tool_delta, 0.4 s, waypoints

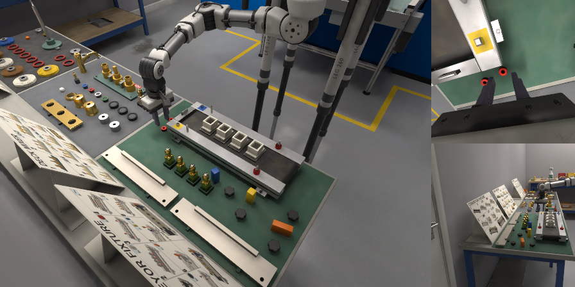R -211 660 749, 0 100 0, -68 0 -73, 36. Base. Camera 715, 0 73 69, 100 0 0

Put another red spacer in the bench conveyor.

R502500524501499502500 B500500500
